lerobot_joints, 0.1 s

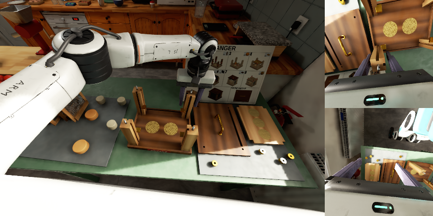R joints 37 106 -4 123 121 -109 32, 260 -404 339, 0 0 -100, 0 100 0, 128. L joints 92 -8 -100 56 -82 82 -118, 508 -75 117, 0 0 -100, 2 100 0, 56. Torso joints 403. Base. Head 6 53. Camera 144 7 544, 60 6 -80, 10 -99 0
{"right_j1.pos": 36.7, "right_j2.pos": 106.5, "right_j3.pos": -4.1, "right_j4.pos": 122.9, "right_j5.pos": 121.0, "right_j6.pos": -109.3, "right_j7.pos": 32.3, "right_grip.pos": 100, "left_j1.pos": 91.9, "left_j2.pos": -7.6, "left_j3.pos": -100.5, "left_j4.pos": 55.9, "left_j5.pos": -82.3, "left_j6.pos": 82.2, "left_j7.pos": -118.1, "left_grip.pos": 43, "t1.pos": 402.8, "forward.pos": 0.0, "left.pos": 0.0, "turn_left.pos": 0.0, "pan.pos": 5.7, "tilt.pos": 52.7}

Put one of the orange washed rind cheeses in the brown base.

{"right_j1.pos": 36.8, "right_j2.pos": 106.5, "right_j3.pos": -4.2, "right_j4.pos": 122.9, "right_j5.pos": 121.0, "right_j6.pos": -109.3, "right_j7.pos": 32.3, "right_grip.pos": 100, "left_j1.pos": 92.2, "left_j2.pos": -7.5, "left_j3.pos": -100.3, "left_j4.pos": 56.0, "left_j5.pos": -82.2, "left_j6.pos": 82.5, "left_j7.pos": -118.1, "left_grip.pos": 43, "t1.pos": 402.8, "forward.pos": 0.0, "left.pos": 0.0, "turn_left.pos": 0.0, "pan.pos": 5.7, "tilt.pos": 52.7}
